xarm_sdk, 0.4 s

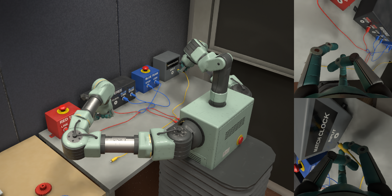R 635 -568 88, 57 0 -82, -82 0 -57, 19, tips 0 28 100, 11 2 146, -13 3 148. L 517 193 166, 43 -25 -87, 75 -44 50, 34, tips 0 -29 102, 20 -12 147, -20 -11 146. Base. Camera -485 952 1027, 58 -62 -53, -73 -69 1
right.set_servo_cartesian([634.7, -568.4, 87.5, -144.9, 0.2, -90.0])
right.set_gripper_position(112)
right.move_thumb(0.0, 27.8, 100.3)
right.move_index(10.9, 1.7, 146.5)
right.move_middle(-13.0, 2.7, 147.7)
left.set_servo_cartesian([517.0, 193.4, 165.6, 150.0, -0.3, 59.6])
left.set_gripper_position(202)
left.move_thumb(0.0, -28.8, 102.2)
left.move_index(19.9, -11.6, 146.5)
left.move_middle(-19.9, -11.0, 146.3)
base.move(0.0, 0.0, 0.0)

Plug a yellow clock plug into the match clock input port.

right.set_servo_cartesian([650.8, -567.8, 55.0, -144.8, 0.1, -90.0])
right.set_gripper_position(22)
right.move_thumb(0.0, 27.7, 100.3)
right.move_index(-2.7, -0.3, 139.9)
right.move_middle(1.5, 0.7, 141.6)
left.set_servo_cartesian([516.9, 193.2, 165.6, 150.0, -0.3, 59.6])
left.set_gripper_position(204)
left.move_index(20.6, -11.0, 145.9)
left.move_middle(-20.6, -11.0, 146.2)
base.move(-0.1, 0.1, 0.0)
